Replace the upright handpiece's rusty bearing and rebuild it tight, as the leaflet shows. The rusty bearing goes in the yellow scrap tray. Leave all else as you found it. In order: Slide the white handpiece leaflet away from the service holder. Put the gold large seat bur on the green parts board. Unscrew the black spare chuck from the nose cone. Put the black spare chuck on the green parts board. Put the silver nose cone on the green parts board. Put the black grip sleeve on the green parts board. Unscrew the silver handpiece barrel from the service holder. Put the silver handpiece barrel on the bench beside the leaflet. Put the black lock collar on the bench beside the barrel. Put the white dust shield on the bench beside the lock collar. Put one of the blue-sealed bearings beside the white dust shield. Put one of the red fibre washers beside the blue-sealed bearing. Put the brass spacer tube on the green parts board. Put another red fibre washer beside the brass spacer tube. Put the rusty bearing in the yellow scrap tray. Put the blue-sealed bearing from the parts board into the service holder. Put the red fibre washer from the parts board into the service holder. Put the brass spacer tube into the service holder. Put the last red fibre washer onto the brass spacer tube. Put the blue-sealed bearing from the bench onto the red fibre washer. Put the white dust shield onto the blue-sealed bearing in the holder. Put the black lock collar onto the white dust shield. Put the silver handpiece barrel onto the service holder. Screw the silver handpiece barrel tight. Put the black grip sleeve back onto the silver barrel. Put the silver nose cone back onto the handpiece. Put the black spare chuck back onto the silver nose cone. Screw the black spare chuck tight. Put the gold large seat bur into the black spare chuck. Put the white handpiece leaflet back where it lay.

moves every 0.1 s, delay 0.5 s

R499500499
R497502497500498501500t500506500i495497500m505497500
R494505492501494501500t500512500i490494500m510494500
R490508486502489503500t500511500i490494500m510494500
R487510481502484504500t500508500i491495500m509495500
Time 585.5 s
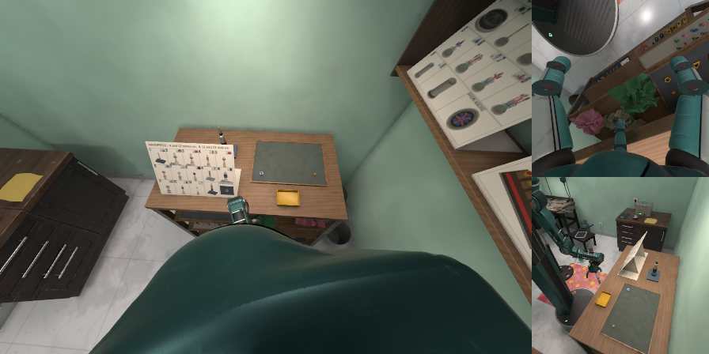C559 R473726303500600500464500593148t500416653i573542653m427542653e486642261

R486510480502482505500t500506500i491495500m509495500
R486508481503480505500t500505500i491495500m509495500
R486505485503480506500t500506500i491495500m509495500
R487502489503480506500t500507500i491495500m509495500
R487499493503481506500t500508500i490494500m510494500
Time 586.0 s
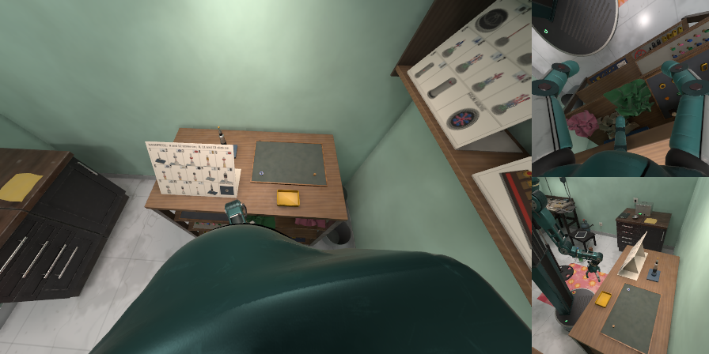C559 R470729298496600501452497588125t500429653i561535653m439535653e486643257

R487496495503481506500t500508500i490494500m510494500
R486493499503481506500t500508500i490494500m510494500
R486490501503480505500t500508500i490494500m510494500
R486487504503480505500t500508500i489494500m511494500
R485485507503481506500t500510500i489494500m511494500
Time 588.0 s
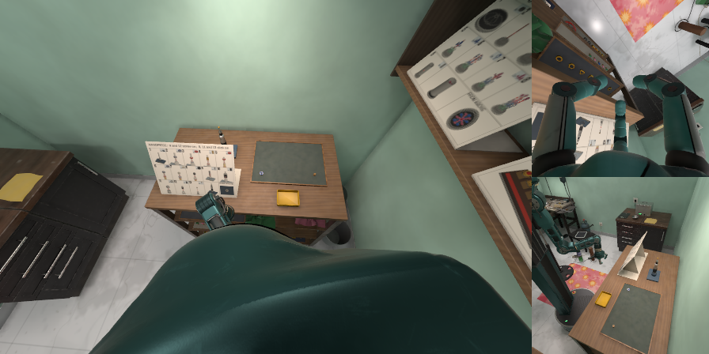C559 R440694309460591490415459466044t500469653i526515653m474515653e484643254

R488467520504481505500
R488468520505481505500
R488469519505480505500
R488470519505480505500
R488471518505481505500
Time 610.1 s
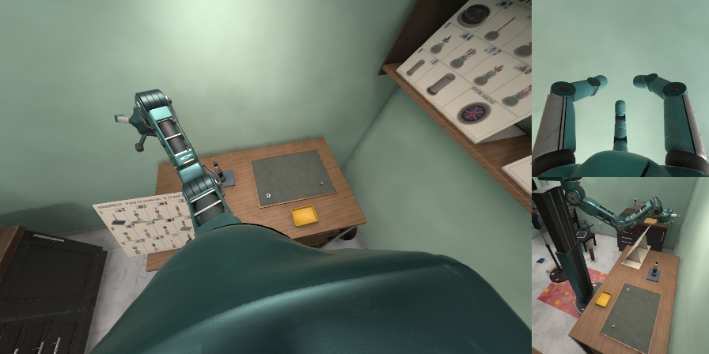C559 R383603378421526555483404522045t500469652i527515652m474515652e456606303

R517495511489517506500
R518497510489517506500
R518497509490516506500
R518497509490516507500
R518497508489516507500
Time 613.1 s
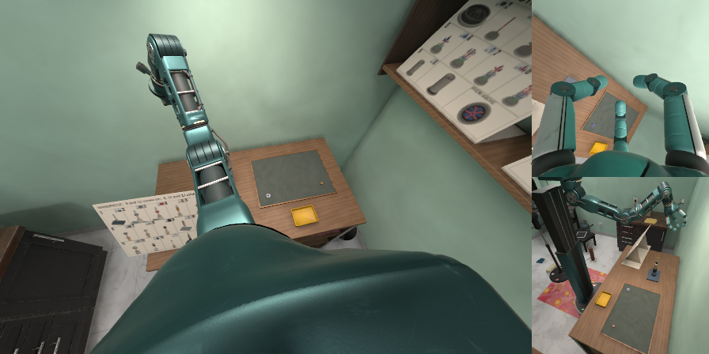C559 R427599394504581559592474530045t500469652i527515652m474515652e462587317

R507494488488515506500
R505494488488515506500
R505494487488515506500
R505494487488516506500
R505493487488516506500
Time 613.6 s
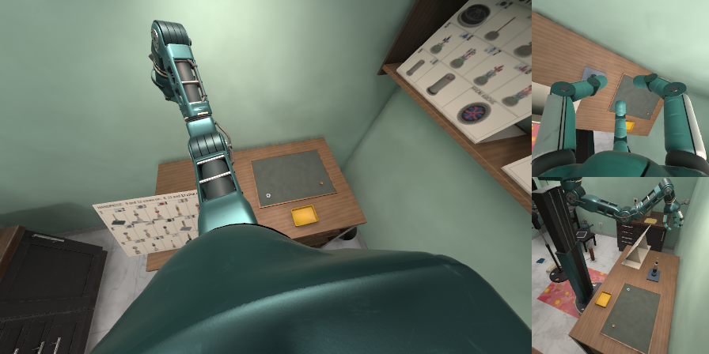C559 R433598389509592538599488506045t500469652i527515652m474515652e465583319

R505494488489515505500
R505494488489513505500
R504495490492510504500
R503497493494507503500
R501499496
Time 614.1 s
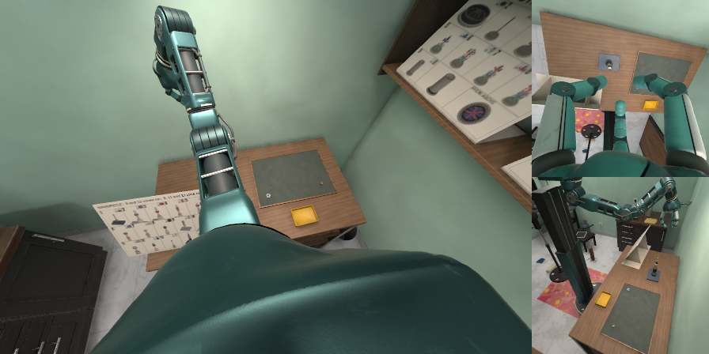C559 R435595383506599515598498479045t500469652i527515652m474515652e467578321

hold
hold
hold
R501500498500501500500
R501502498
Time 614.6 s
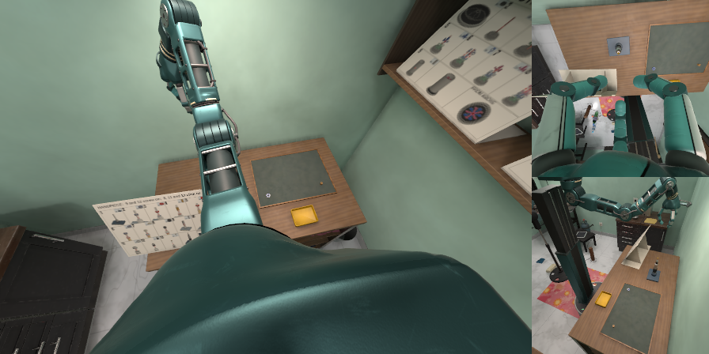C559 R437593379500600500592500462045t500469652i527515652m474515652e469577322

R501507499e500506500
R500513499e500512500
R500518499e500518501
R500522498e500521500
R501527498e500525499
R501526498e500524499
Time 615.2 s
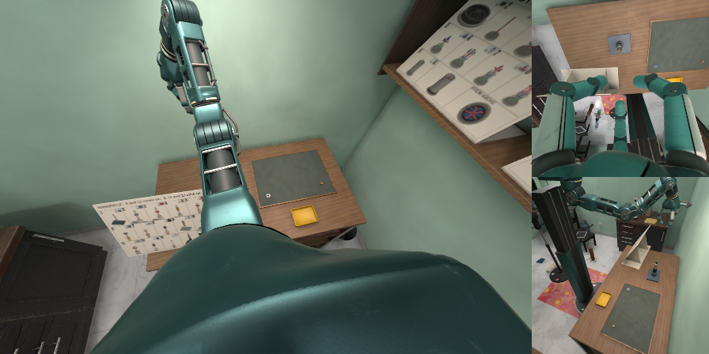C559 R437593378500600499592500461045t500469652i527515652m474515652e469578322

R501523499e500521500
R500522499e500521500
R500523498e500522500
R500521498e500521500
R501523498e500522500
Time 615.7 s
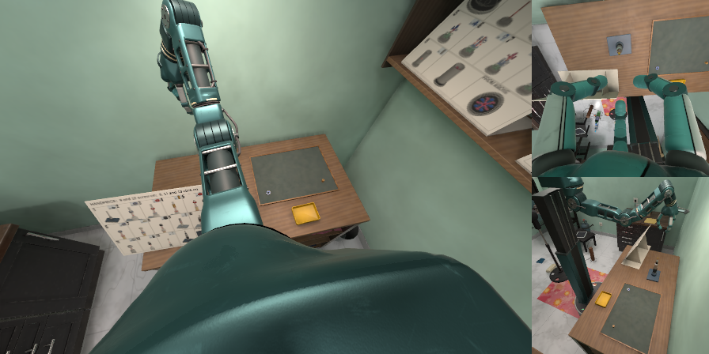C559 R437594378500600499592500461045t500469652i527515652m474515652e469579322

R501522499e500521500
R501522499e500521500
R501522499e500521500
R500521498e500521500
R500522498e500522500
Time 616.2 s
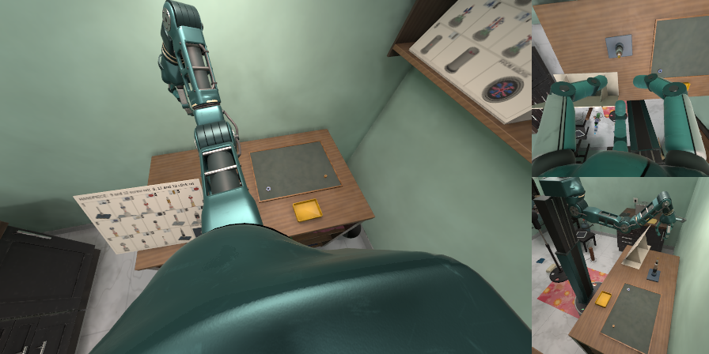C559 R437594378500600500592500461045t500469652i527515652m474515652e469579322

R500522498e500522500
R501524499e500522500
R501521499e500520500
R501521499e500520500
R500521498e500521500
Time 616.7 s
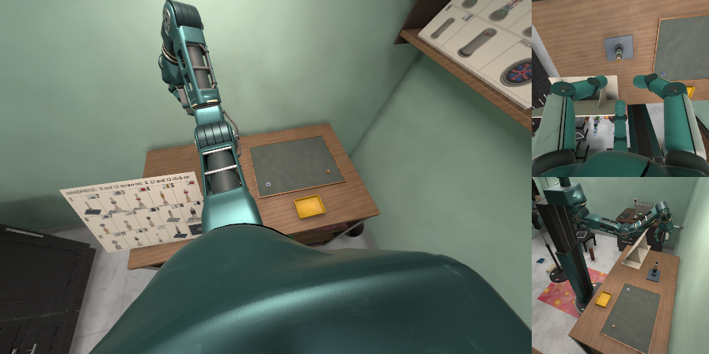C559 R437594378500600500592500461045t500469652i527515652m474515652e469579322

R500522498e500522500
R500520499e500520501
R501516499e500516501
R501511499e500512500
R501506498
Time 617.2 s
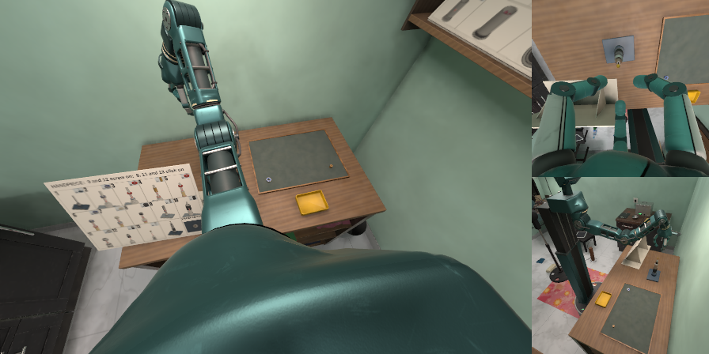C559 R437594379500600500592500461045t500469652i527515652m474515652e469579322

R500502498
hold
hold
hold
hold
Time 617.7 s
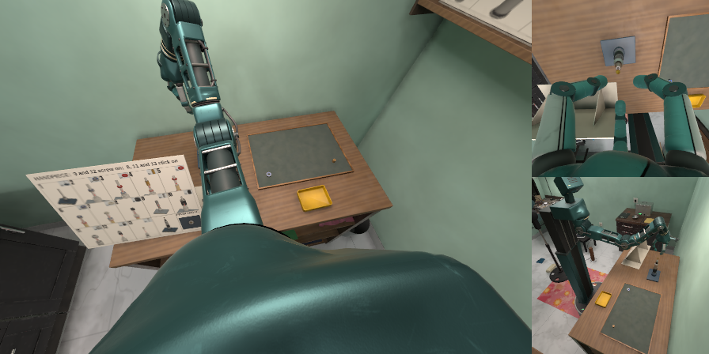C559 R437592379500600500592500461045t500469652i527515652m474515652e469577322

R501500499t500496502i504502502m496502502
Rt500481504i516509504m483510504
Rt500463503i532519503m467519503
Rt500456499i539522499m461523499
Rt500469496i530517496m470517496
Rt500483496
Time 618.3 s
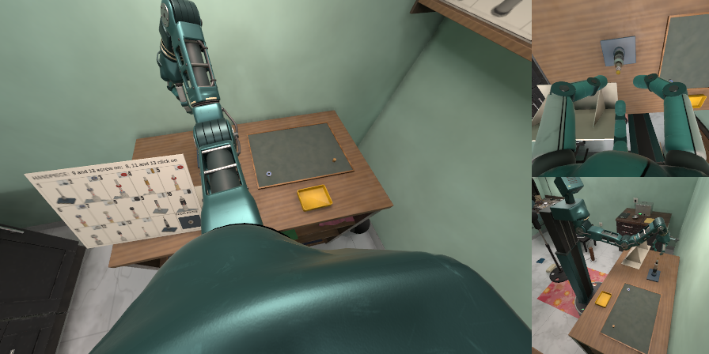C559 R437593378500600499592500461047t500468653i528516653m473516653e469577322

Rt500494498
hold
hold
R500508498500503500500t500502500
R499516498501507500500t500512500i495497500m505497500
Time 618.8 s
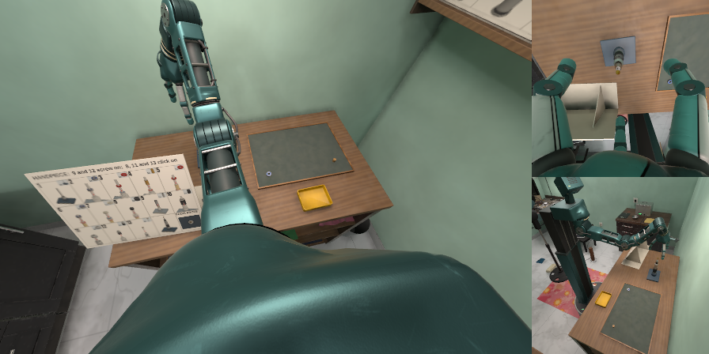C559 R437593379500600499592500461147t500418653i571541654m429541654e469577322

R499525498500511500500t500513500i490494500m510494500
R499528498500514500500t500510500i491495500
R499525498500512500500t500506500i491495499m508495499
R499517498501508500500t500505499i491495499m509495499
R500509498501504500500t500504500i491495500m509495500
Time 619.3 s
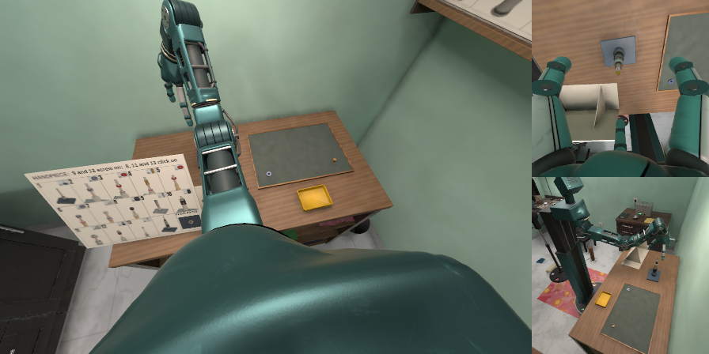C559 R437596378500600500590500457146t500420653i571541653m429541653e468580322

Rt500505500i490494500m510494500
Rt500507500i489494500m511494500
Rt500508500i490494500m510494500
Rt500508500i490494500m510494500
Rt500508500i490494495m510494495
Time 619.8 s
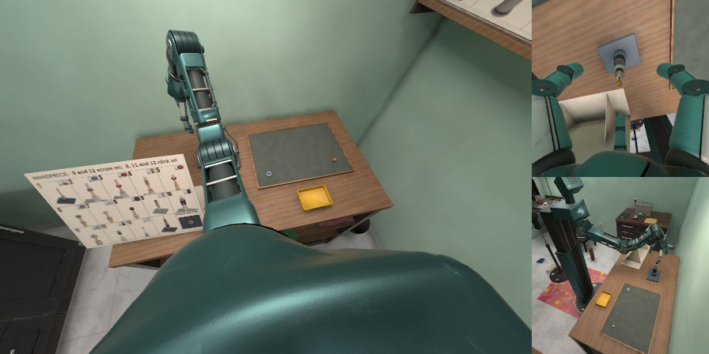C559 R436606378500600500582500442112t500434652i555532652m445532652e468589318

Rt500508500i490494491m510494491
Rt500508500i490494486m510494487
Rt500511495i490494489m510494489
R501502498t500512491i490494493m510494493
R500505498t500511488i491495497m509495497
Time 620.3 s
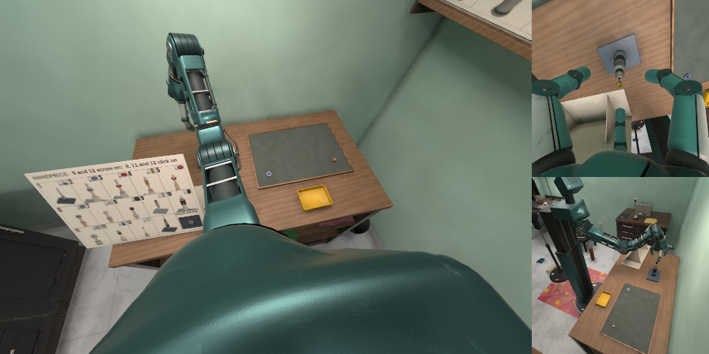C559 R436606378500600500582500442080t500445653i539522651m461523651e468590318

R500508499t500512489i495497499
R500508499t500510493i496498500m505497500
R501509499t500508497
R501511498t500505499i498499500
R500513498t500504500
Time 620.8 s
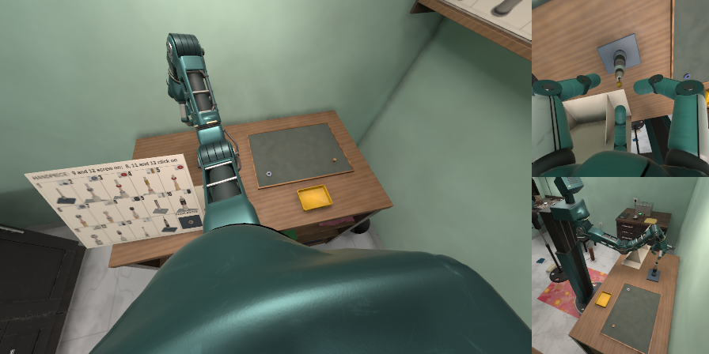C559 R436607378500600500582500442043t500463644i523513637m477513637e468590318

R500513499t500505500
R500509499t500504499i498499499m502499498
Rt500502500i501500500m499500500
Ri500500501
Ri499500500m500500501
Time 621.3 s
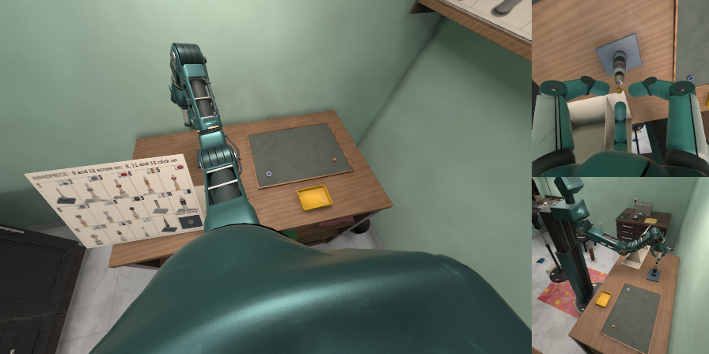C559 R436613378500600500582500442028t500475637i519511636m482511637e468594316

Rt500505500i496498500m504498500
Ri495497500m505497500
Rt500505500m505497500
Rt500504500i496497500m505497500
Rt500504500i495497500m505497500
Rt500504500i495497500m505497500
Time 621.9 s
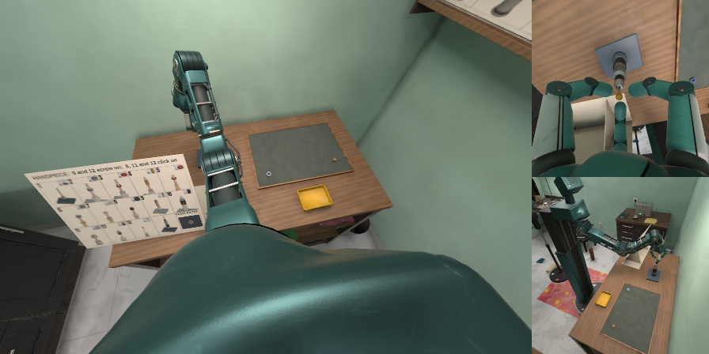C559 R436615378500600500582500442025t500479637i518510637m482510637e468595316

Rt500499500i495497500m505497500
Ri498499499m500500499
Rt500504497i495497496m505497495
Rt500510494i489494490m512493490
Rt500512492i487492488m514492488
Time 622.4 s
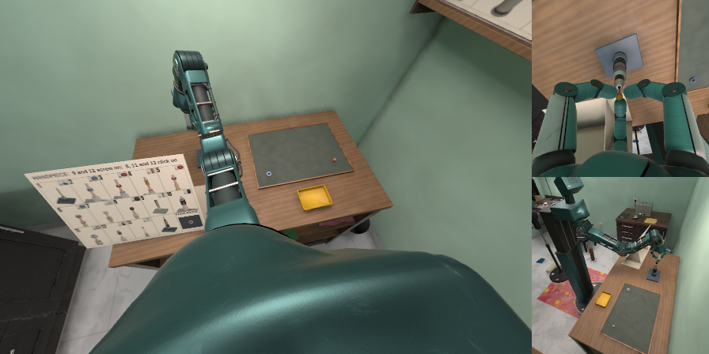C559 R436615378500600500582500442009t500486637i511506637m490506637e468595316

Rt500509494i489494491m512493491
Rt500508495
hold
Rm511494491
R501498499
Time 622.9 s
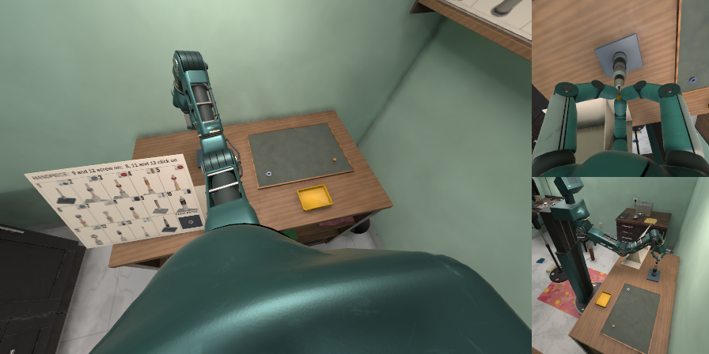C559 R436615378500600500582500442004t500488636i508505636m492505636e468595316

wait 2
R501496499
R501494499
R501493499500501500500t500509494i489494491m512494491
R501496498m512494491
R500498498m512494491
Rm512494491
hold
Ri489494492m511494492
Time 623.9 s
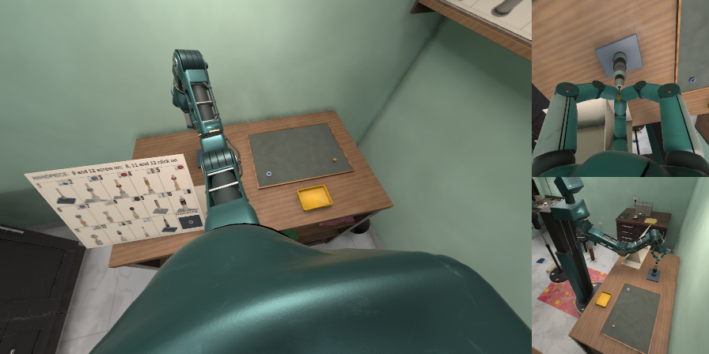C559 R436613378500600501582501442004t500488636i508505636m492505636e468594316

hold
hold
hold
R501501499
hold
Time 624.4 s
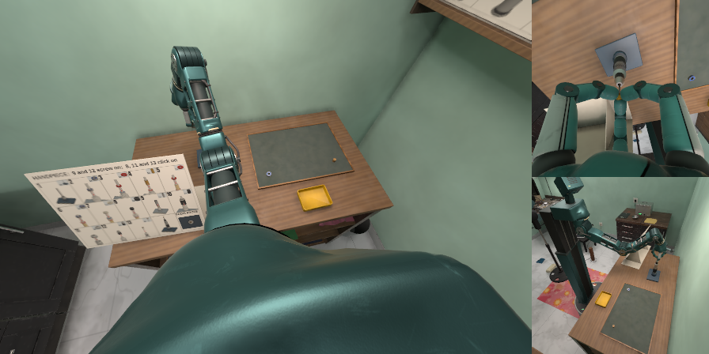C559 R436613378500600500581500442004t500488636i508505636m492505636e468594316

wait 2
R501490498
R503481498i489495492m511495492
R512481498500501500500i489495492m512495492
R524489497500503500500i489495492m512495492
R538499497500505500500i489495492m512495492
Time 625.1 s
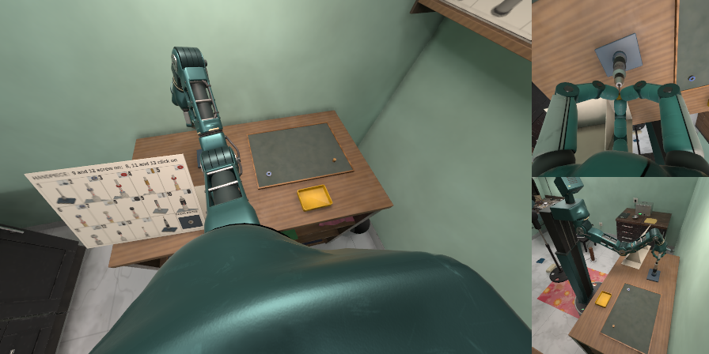C559 R436613378500600500581500442004t500488636i508505636m492505636e468594316

R549507497500506500500i489495492m512495492
R555513496499507500500i489495492m512495492
R557515495499507500500i489495492m512495492
R557516495500508500500i489495492m512495492
R557517495500508500500i489495492m512495492
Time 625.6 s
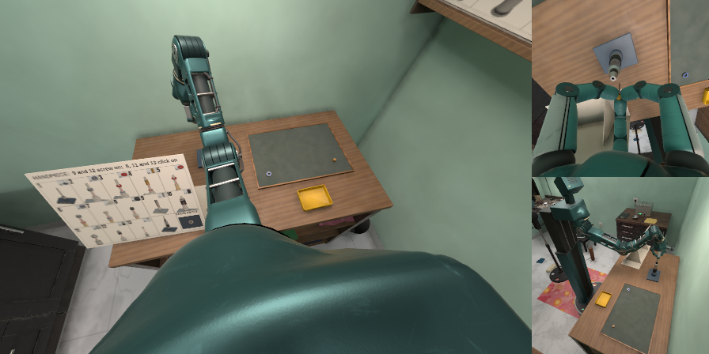C559 R443607377500600500580500439004t500488636i508505636m492505636e473593318

R557517495500508500500i489495492m512495492
R557516496500507500500i489495491m512495491
R557516496500507499500i489495492m512495491
R557517496499507499500i489495492m512496491
R557517495499507500500t500509493i489495492m512496491
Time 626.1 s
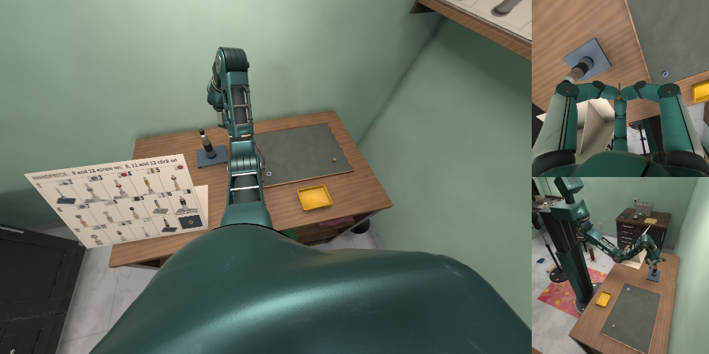C559 R470613375499600500571501430004t500488636i508505636m492505636e489604315

R557517495500507500500i489495492m512496491
R557516495500508499500i489495492m512496492
R556516495500508499500i489495492m512496492
R557517496500507500500i489495492m512496492
R557517496500507500500i489495492m512496492
